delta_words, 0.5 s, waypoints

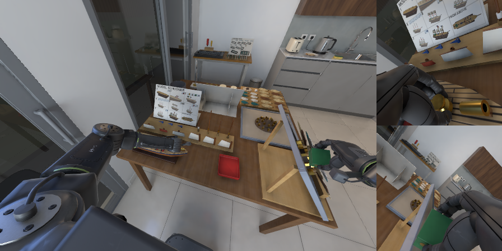R 408 341 211, 12 94 32, 34 -34 88, 45, tips 12 11 104, 20 69 105, 5 69 105, -8 36 47, -18 36 42. L -84 673 492, 4 100 8, 37 6 -93, 14, tips 12 -24 104, 20 -52 105, 5 -50 104, -9 -36 47, -18 -35 43. Base. Camera 1516, 0 69 72, 100 0 0

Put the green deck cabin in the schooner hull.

R right 0 close 14t502517497i499491499m500493499r500500500l500500500 L right 1 up 4 tipaway 0 close 14t501487496i498507498m500509496r500501501l501501501
